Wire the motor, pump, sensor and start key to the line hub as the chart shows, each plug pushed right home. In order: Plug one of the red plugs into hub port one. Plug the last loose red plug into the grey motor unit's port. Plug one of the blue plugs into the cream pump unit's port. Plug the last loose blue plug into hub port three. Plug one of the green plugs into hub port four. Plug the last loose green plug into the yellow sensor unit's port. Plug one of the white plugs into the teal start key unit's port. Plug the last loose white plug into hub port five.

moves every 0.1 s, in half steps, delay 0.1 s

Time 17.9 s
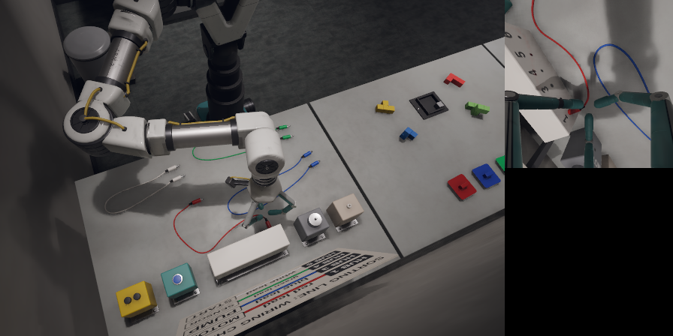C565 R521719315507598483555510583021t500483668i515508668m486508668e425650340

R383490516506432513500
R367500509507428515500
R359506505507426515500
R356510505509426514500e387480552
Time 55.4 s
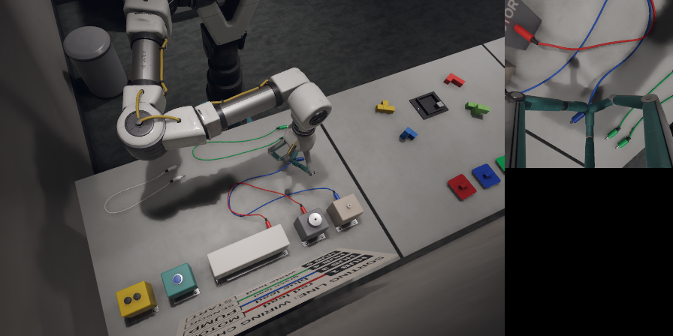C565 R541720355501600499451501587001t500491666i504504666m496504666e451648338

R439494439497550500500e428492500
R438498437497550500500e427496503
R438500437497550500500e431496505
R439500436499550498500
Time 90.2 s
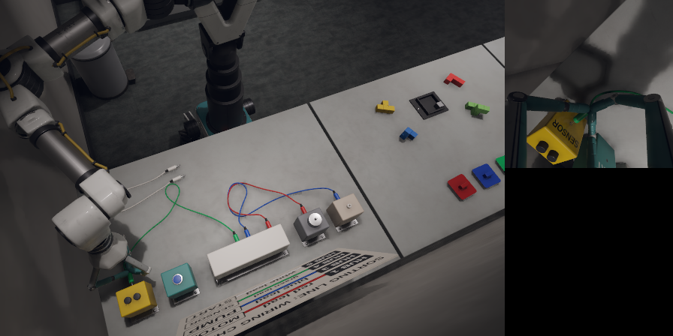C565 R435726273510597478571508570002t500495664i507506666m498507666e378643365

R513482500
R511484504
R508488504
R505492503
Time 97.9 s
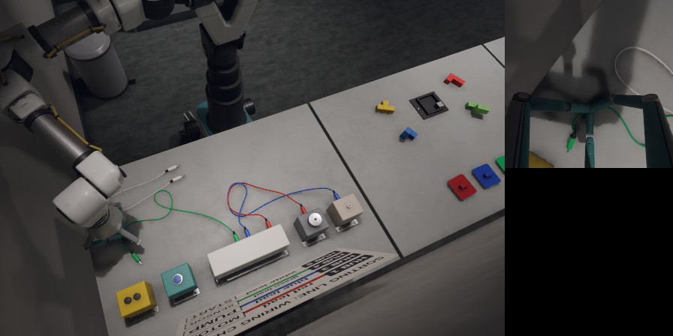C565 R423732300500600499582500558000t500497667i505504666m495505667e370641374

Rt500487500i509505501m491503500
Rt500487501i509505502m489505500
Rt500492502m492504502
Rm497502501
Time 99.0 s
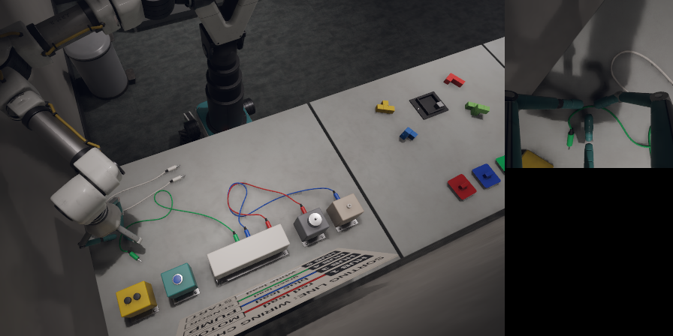C565 R422730301500600499581500558021t500483668i514508667m485508668e369640375

R503478482501464502500
R505486478501458502500
R506492476500452500500
R505496475500450500500
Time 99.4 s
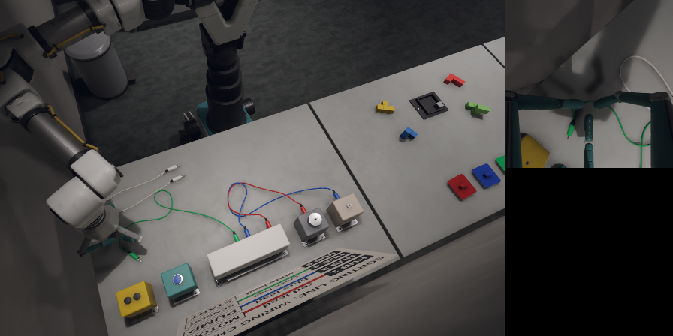C565 R423727297500600500569500572021t500483668i514508667m485508668e371641374

R505498478500450500500e516504482
R505498478498454501500e516504482
R503498479498460501500e516500482
R502498483498466501500
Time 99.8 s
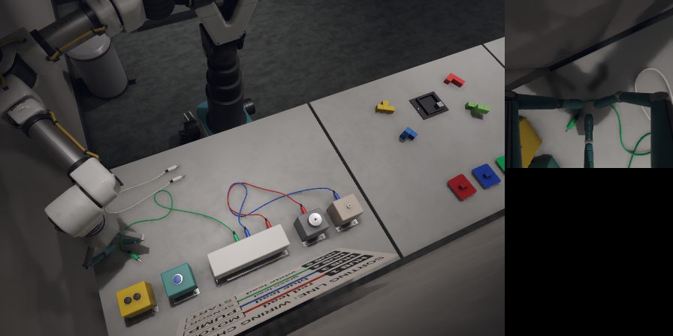C565 R423727293500600500547500588021t500483668i514508667m485508668e373641371

R503498487500474500500
R502498493500482500500
hold
hold
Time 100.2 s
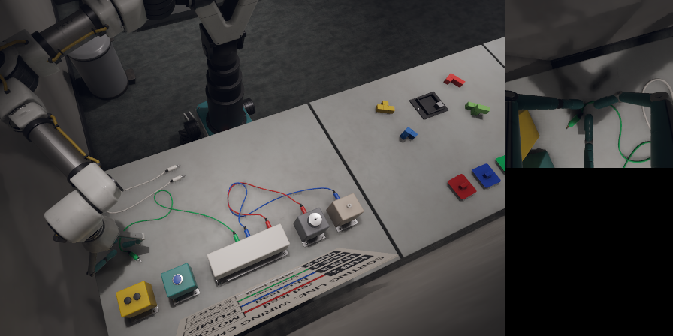C565 R424728291500600500535500594021t500483668i514508667m485508668e375641369

hold
hold
R510500500
R522504495500498500500
R535514489
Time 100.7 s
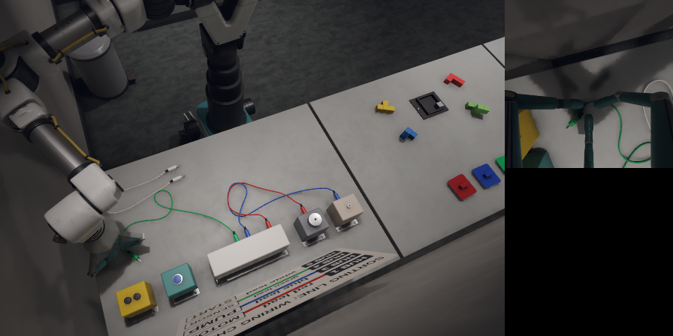C565 R424728291500600500534500594021t500483668i514508667m485508668e375642369

R543522486500496500500
R535526489
R523524494
hold
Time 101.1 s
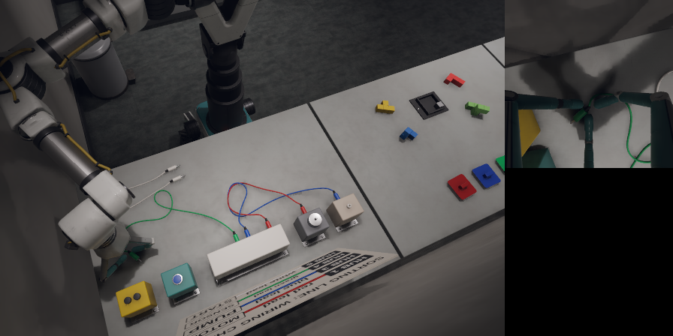C565 R430732288500600500532500595021t500483668i514508667m485508668e379644365

hold
hold
R503500503t500502500i498499500m502499500
Rt500504500i496498500m504498500
Rt500504501m504498500
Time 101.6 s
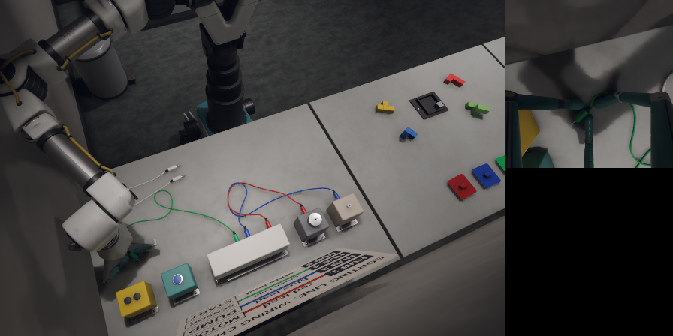C565 R430733288500600500532500595020t500484667i514508667m486508668e380644364

Rt500504501i496498500m504497500
Rt500500501i499500500m501499500
Rt500505497i494496496m507496496
Rt500510494i488493493m512493492
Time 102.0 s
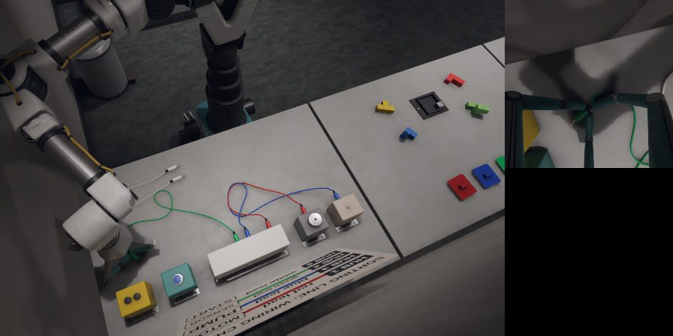C565 R431733288500600500532500595013t500487667i511506668m489507668e380644364

Rt500513492i485491490m515491490
Rt500509495i490494495m510492494
Rt500507497i493496497m507494497
hold
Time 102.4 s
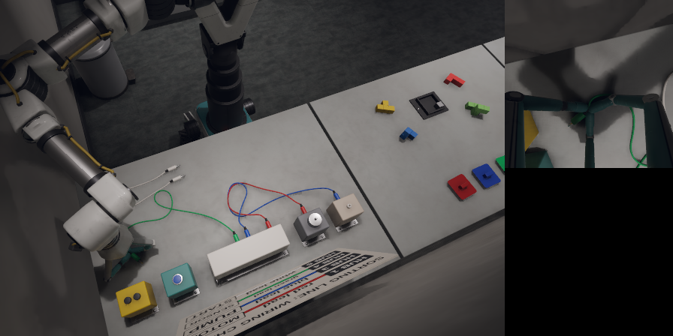C565 R431733288500600500532500595001t500491665i505503664m495505664e380644364

Ri493495497
hold
hold
R501490502
R501478502500502500500
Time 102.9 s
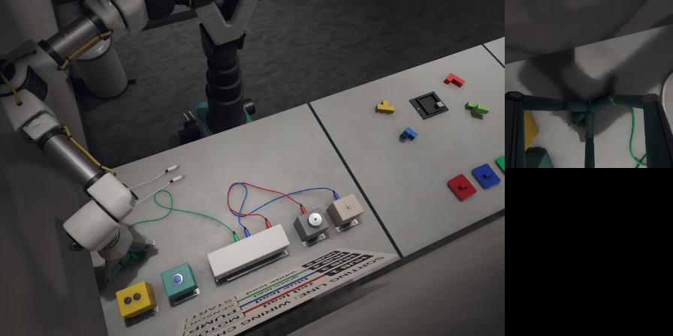C565 R431733288500600500532500595002t500491666i505503665m495505666e380644364

R500460497497508500500
R502446493497516500500
R503442487496526498500
R505446481495534497500
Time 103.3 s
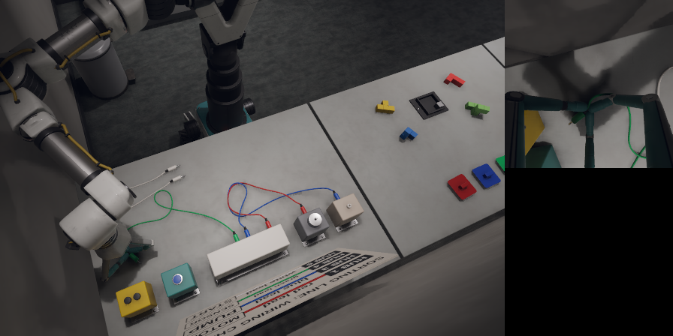C565 R431729287500600499535501594002t500491666i505503665m495505666e379643364

R508462475493538495500
R510482474495538497500
R511500475495534497500
R512508477496528498500
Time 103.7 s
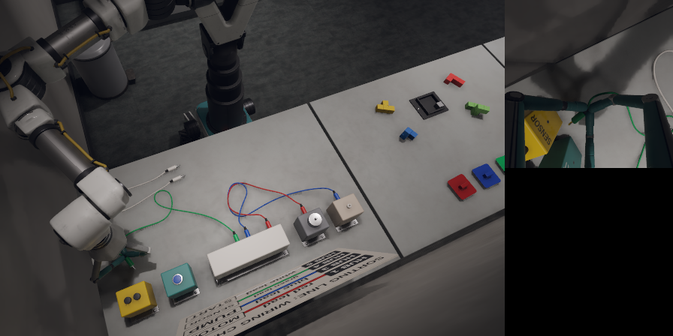C565 R431722283502600496552502585002t500491666i505503665m495505666e380643364

R510510484496520498500
R507508489496514498500
hold
hold
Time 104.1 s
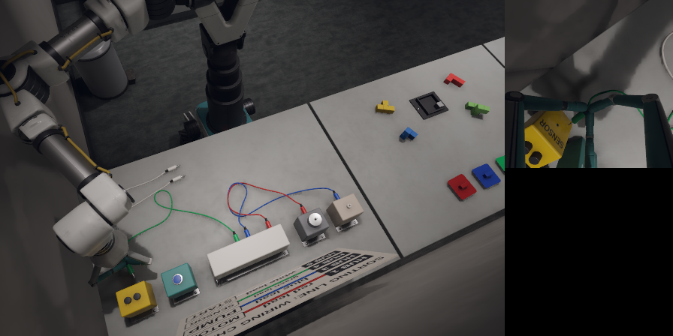C565 R433724280502600494563503578002t500491666i505503665m495505666e381644362

hold
hold
R503496500500504500500
R504496499499508498500
R506496495500514497500
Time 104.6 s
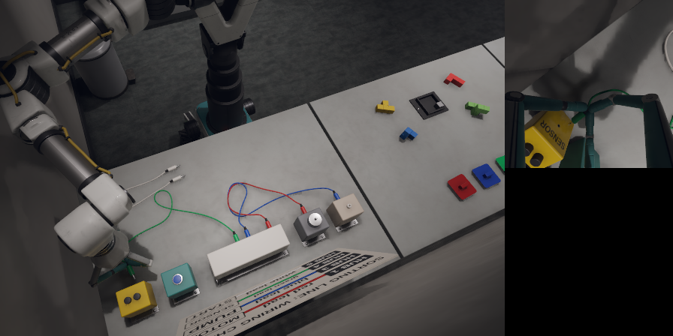C565 R433725279502600493564504576002t500491666i505503665m495504666e381644362

R506496492499520496500
R506496492499524496500
R505496491497526497500
R507496489497520497500
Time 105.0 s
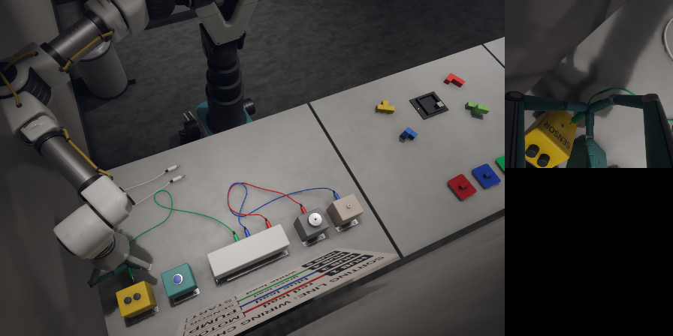C565 R434725278504600493571502570002t500491666i505503665m495504666e382644362

R508496488499514498500
R508496488499508498500
R507496489
hold
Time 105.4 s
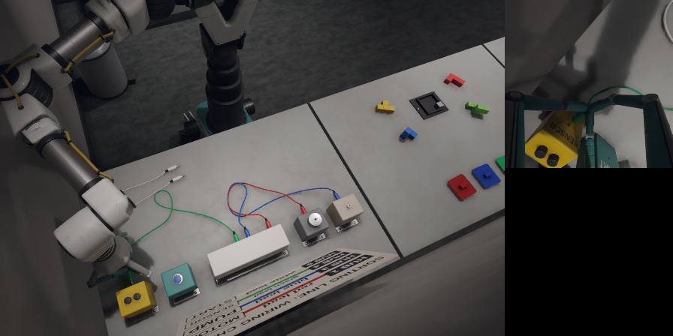C565 R435724276504600492578502563002t500491666i505503665m495504666e383645361

R503496497
hold
R503496500
Rt500509496i492495496m508494495
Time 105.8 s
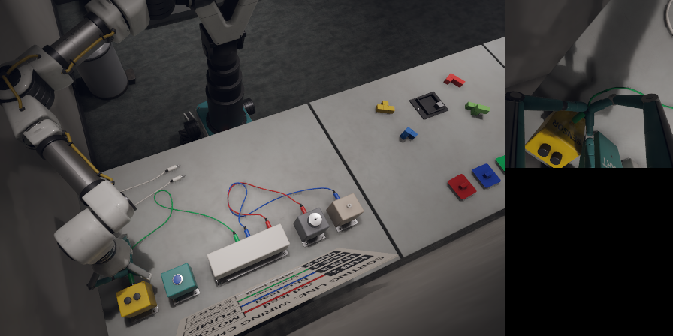C565 R436724275504600491578502562002t500491666i505503665m495504666e384645360

Rt500510495i490494495m509493494
Rt500512493i488493493m511492492
R502496499500496500500t500512493m512491492
R502496496498492501500e510496490
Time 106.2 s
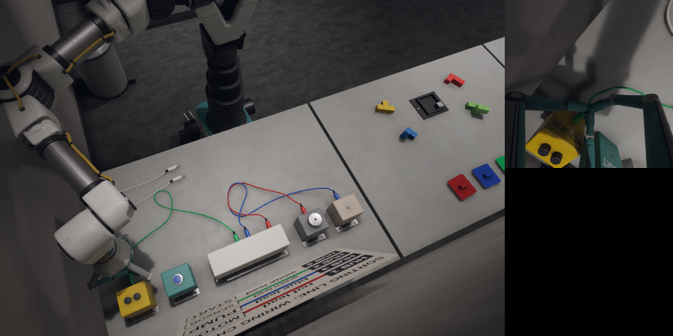C565 R436724275504600491578502562001t500492666i505503665m496505665e384645360

R505496493498488501500
R508496491498486501500
R508496488498486501500
R508496488498486501500
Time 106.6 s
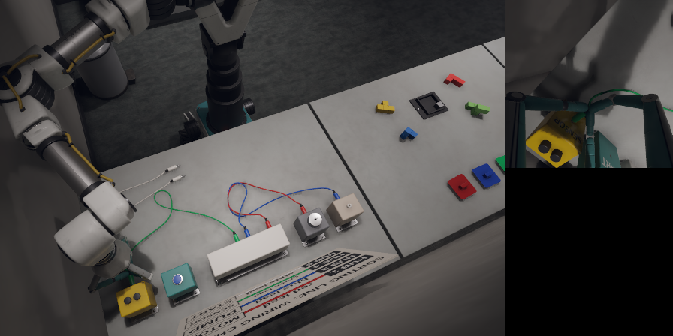C565 R436724273504600491574503567001t500492666i505504665m496505665e385644359

R508496485498488501500
R510496487
R510496487500494500500
R510494490
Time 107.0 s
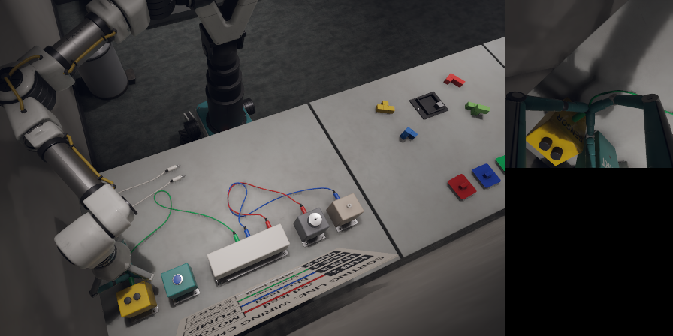C565 R436724272504599491570504571001t500492666i505504665m496505666e386644359

hold
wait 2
R506496498
R504496502
R502496506
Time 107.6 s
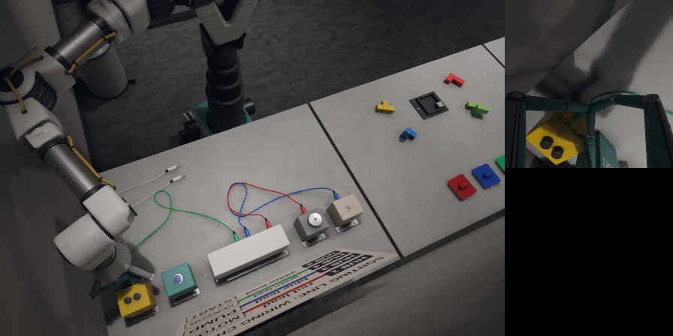C565 R436724272505599491570504572001t500493665i505504665m497506666e386645358

R502494509
R502494509
R499496508
R501496507
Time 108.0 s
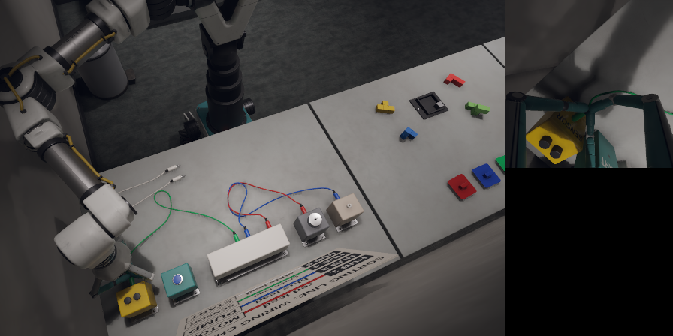C565 R436724272505599490569503572001t500492666i505504665m496505666e386644359

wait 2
Rt500510494i489493493m510492493
Rt500504497i496497497m503496497
Rt500496501i505502501m495501501
Rt500494502i508504502m492503502
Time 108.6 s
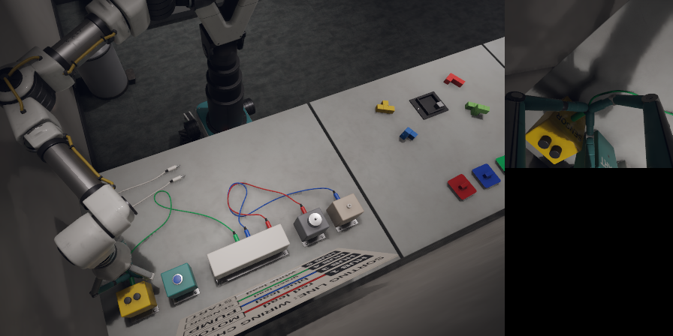C565 R436724272505599491569503572002t500491666i505503666m495505666e386644359

Rt500494502i509504502m492503502
Ri505503501m495502501
Rt500499500i501501500
Ri499500500m500500499
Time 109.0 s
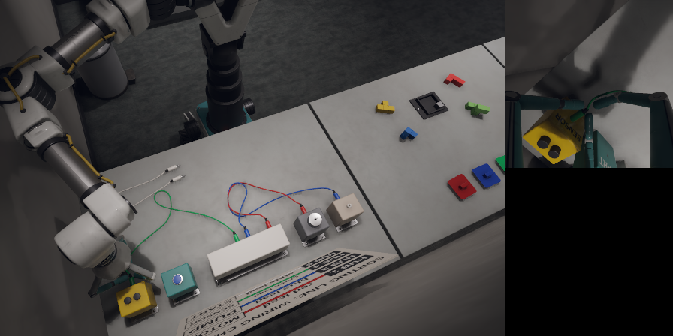C565 R436724273505599491569503572017t500485668i513508667m487508667e385644359

Rt500501500m501500500
Rt500501500
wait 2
R498486507t500497500i502501500m498501500
R496472514498496501500
R491454530500482503500t500498500
R490446550501466504500i501500500
R497456581502446506500
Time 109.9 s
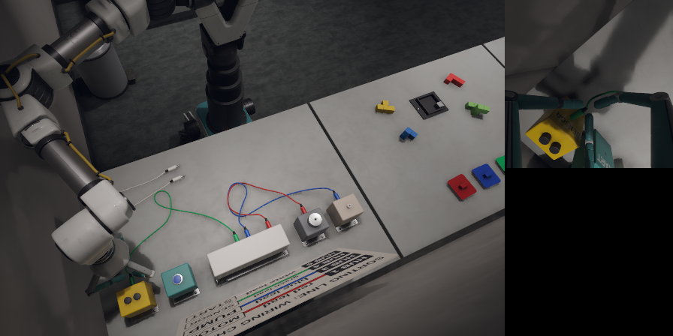C565 R435721274504599491568504574021t500483668i514509667m486509668e384643360

R508474607504432507500
R519492627502422509500
R525502637504420507500
R528508640504418507500
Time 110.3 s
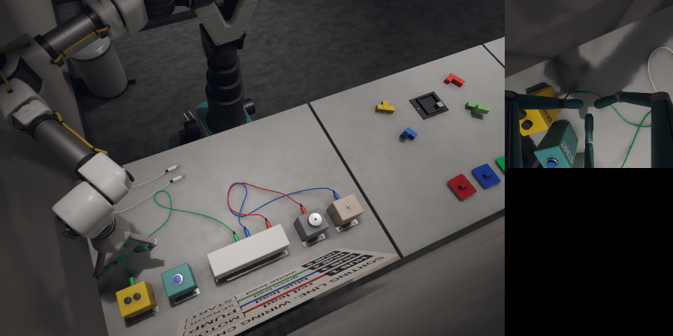C565 R436716288503600493540505591021t500483668i515508667m486509668e376641367

R531508641505418506500
R531512641505416506500
R530516636507418505500
R528524628507420505500
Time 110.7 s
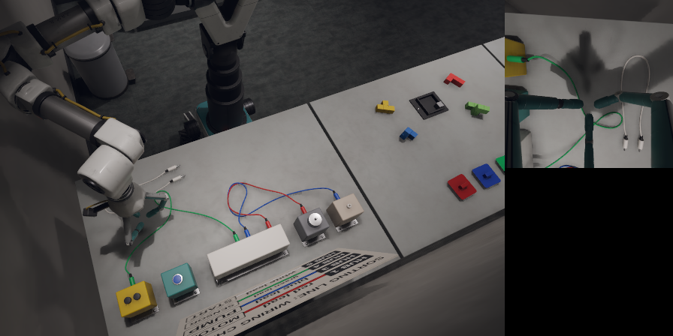C565 R440718310502600495496505600021t500483668i515508667m486509668e370639374

R526532616507426505500
R524536597505436503500
R518536578504448502500
R512528558503462500500
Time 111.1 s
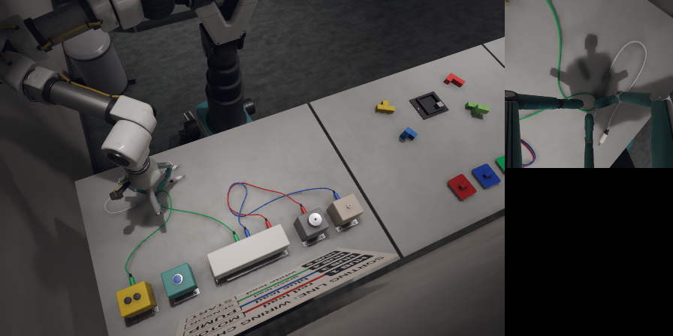C565 R444723329500600498456502590021t500483668i515508667m486509668e367638379

R508520540503476500500
R505510522503486500500
hold
hold
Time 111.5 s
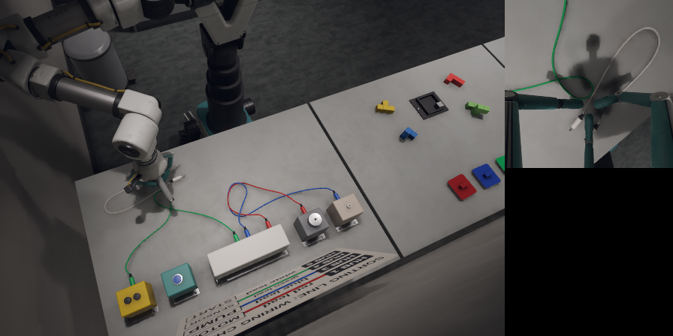C565 R446727337500600500441500581021t500483668i515508667m486509668e366639380

hold
R501498504
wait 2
R508502509
R517506517500498500500
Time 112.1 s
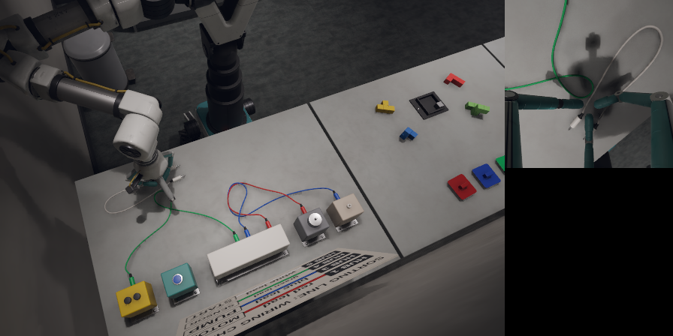C565 R446727337500600500440500580021t500483668i515508667m486509668e366639379

R529516525500496500500
R536524530497494500500
R530526527
R521524519
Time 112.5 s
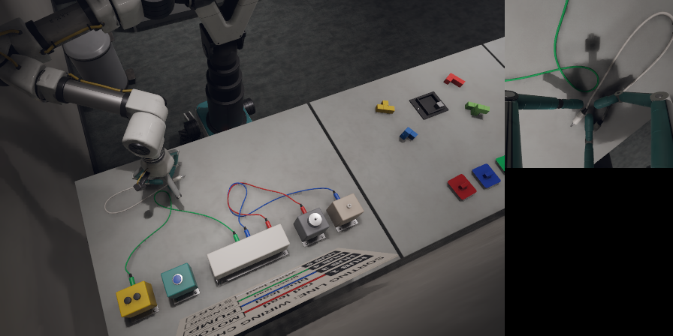C565 R450730340500600500438500579021t500483668i515508667m486509668e368640378

R509516511500498500500
hold
hold
Rt500502500i498499500m503498500
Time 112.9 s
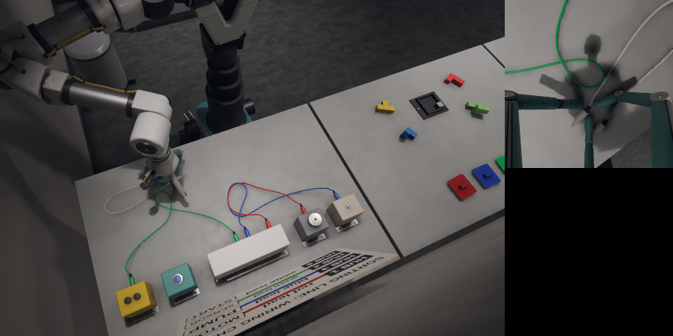C565 R452733342500600500437500578020t500483667i515508667m486509668e369642376

Rt500504501i496498500m504497500
Rt500504501i496498500m504497500
Rt500504501i496498500m504497500
Rt500499500i496497500m500500499
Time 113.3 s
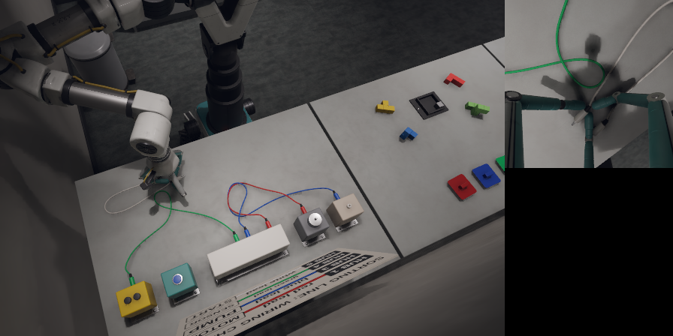C565 R452733342500600500437500578013t500487667i511506667m489507668e369642376

Ri496497500
Rt500501500i499500500m502499499
Rt500506498i496498497m507495497
Rt500511495i491495493m512492493
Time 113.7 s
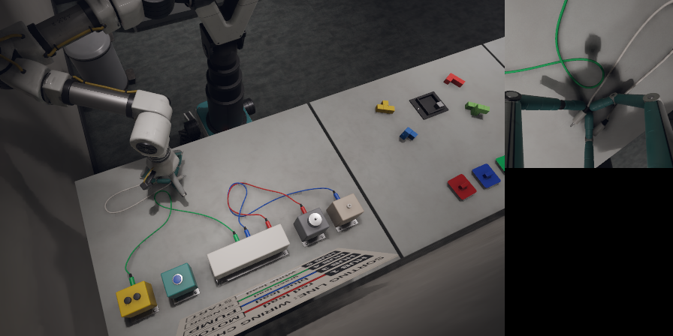C565 R452733342500600500437500578009t500488667i507504667m490506667e369642376

Rt500513492i487492490m515491490
Rt500512493i488492492m512492492
Rt500509495i490494494m510493494
Rt500507497i493495497m506494497
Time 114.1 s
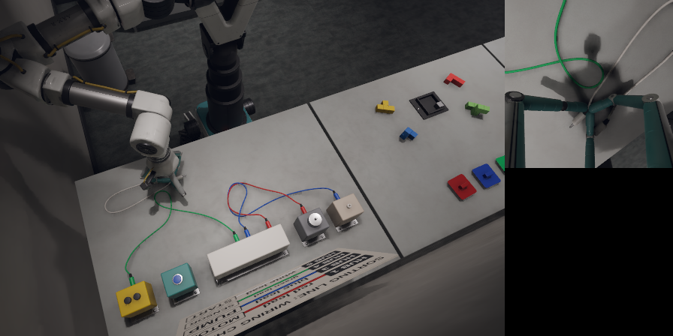C565 R452733342500600500437500578001t500491665i505504665m496505664e369642376

hold
hold
R501488502t500508496
R503478500500502500500
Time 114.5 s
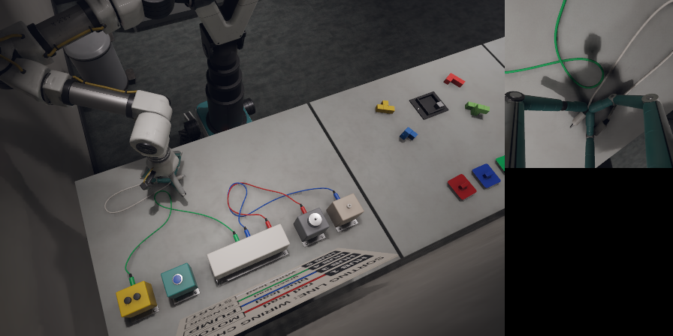C565 R452733342500600500437500578002t500491666i505504666m496505665e369642376

R502462490500512500500
R503452479499522498500
R505448465497532500500
R506452456497540500500
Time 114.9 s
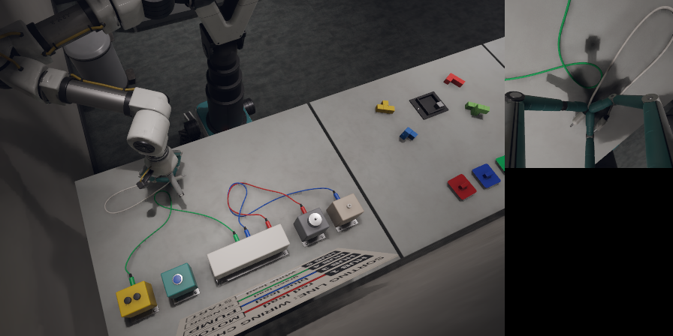C565 R452728340500600500443500582002t500491666i505504666m496505665e369641376

R505456449497546500500
R507462445499548498500e513490481
R507468442499548498500e513492481
R510476440499548498500e518498478
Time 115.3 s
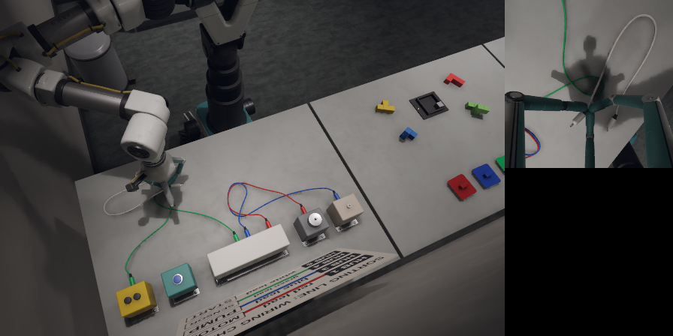C565 R453722332501600499464502593002t500491666i505504666m496505665e370640374

R509484438499548498500
R509488438499548498500
R507492437496548498500
R507496437496548498500
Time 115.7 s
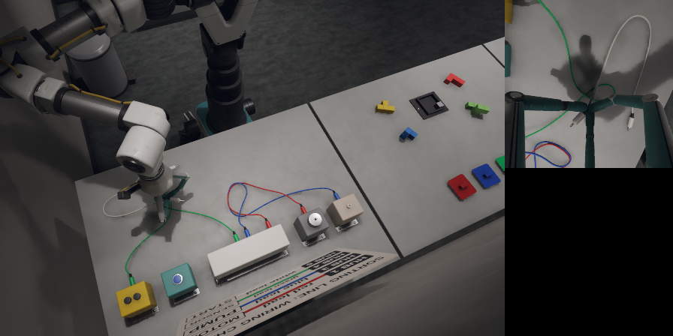C565 R454719321501600498490502599002t500491666i505504666m496505665e374640370

R508498434496550498500
R508498434497550497500
R506498432497548497500
R506498432497548497500
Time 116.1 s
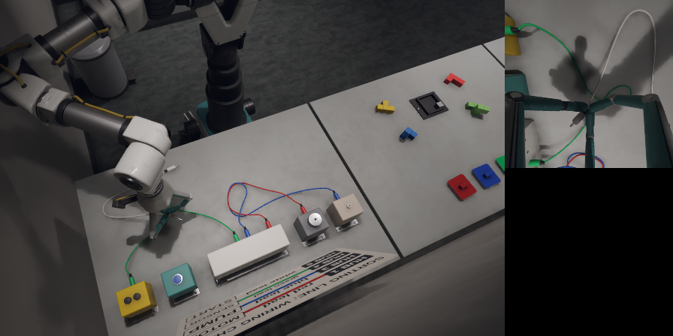C565 R455719310502600496517503598002t500491666i505504666m496505665e377642366

R508502434497548497500
R509504435497548497500
R511510441497546497500
R513514447497544497500e529508476
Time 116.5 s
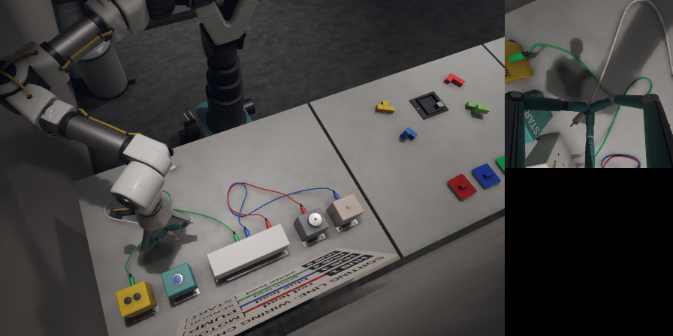C565 R456720299502600495542503591002t500491666i505504666m496505665e382643362

R514518457497538497500e526504478
R512518467497532497500e523508484
R509514477497524497500e515510490
R505512488499516498500e511510494
